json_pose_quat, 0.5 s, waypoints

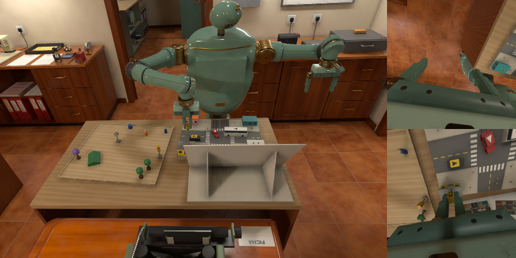R 489 -178 153, 1 -1 -100, 0 100 -1, 14. L 340 458 243, 0 0 -100, 0 -100 0, 110. Base. Camera 1379 -107 812, -79 -4 -61, -2 100 -4
{"right": {"position": [0.489, -0.178, 0.153], "rotation": [0.003, 0.001, 1.000, -0.004], "gripper": 0.014}, "left": {"position": [0.340, 0.458, 0.243], "rotation": [0.000, -1.000, 0.000, 0.001], "gripper": 0.110}, "base": [0.000, 0.000, 0.000]}

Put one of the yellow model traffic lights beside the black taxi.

{"right": {"position": [0.476, -0.094, 0.119], "rotation": [0.002, 0.030, 1.000, 0.002], "gripper": 0.000}, "left": {"rotation": [0.000, -1.000, 0.000, 0.000]}}
